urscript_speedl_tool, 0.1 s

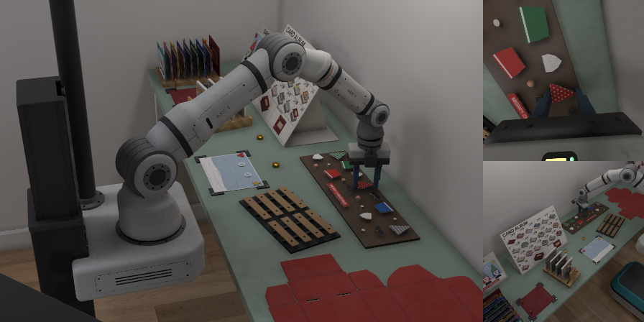R 355 1010 1692, 1 100 1, 100 -1 1, 46. Base. Camera 1035, 0 48 87, 100 0 0

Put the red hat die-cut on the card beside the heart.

speedl(in_tool([0.001, 0.002, -0.076, 0.00, 0.00, 0.00]), a=5)
rq_move(154)
set_base([0.000, 0.000, 0.00])
